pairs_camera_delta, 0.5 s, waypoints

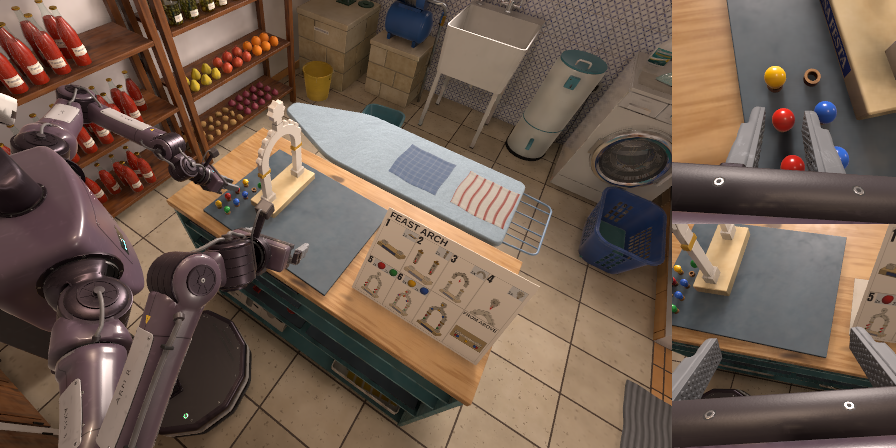R -124 35 701, 18 -13 98, 95 29 -13, 110. L -379 -143 1191, 44 13 89, 64 65 -41, 31. Base. Camera 968, 6 -58 -81

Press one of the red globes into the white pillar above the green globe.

R: position x=+0 y=+0 z=+0 | L: position x=+3 y=+6 z=+12 rotation rx=-0.1 ry=+0.2 rz=-0.1 | base forward=+0 left=+0 turn_left=+0.0
